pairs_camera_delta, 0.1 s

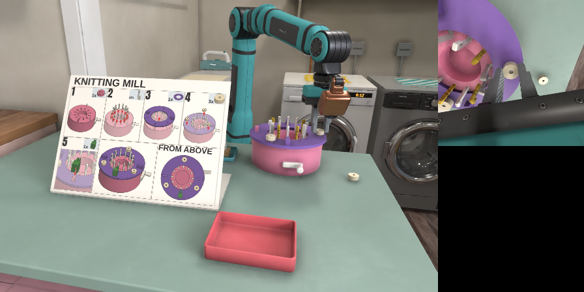R 290 -52 949, -1 94 35, 100 0 3, 24. Camera 399, 1 -94 -35

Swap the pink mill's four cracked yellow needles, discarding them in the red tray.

position x=+0 y=+0 z=+1 rotation rx=+0.4 ry=-29.6 rz=-11.6 grip=-24
